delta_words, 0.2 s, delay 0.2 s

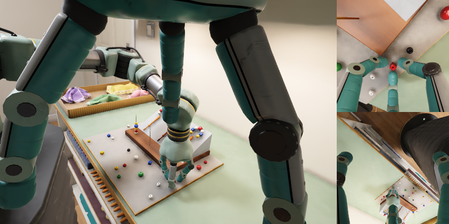R -3 88 115, 0 100 0, -79 0 62, 142, tips 0 -82 147, 71 41 147, -71 41 147. L 44 424 460, 0 100 0, 95 0 31, 22, tips 0 19 147, 17 -9 147, -17 -9 147. Base. Camera 448, 3 41 91, 100 -7 0

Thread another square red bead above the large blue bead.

R right 0 L down 1 close 14t500492500i493504500m507504500 B500500500
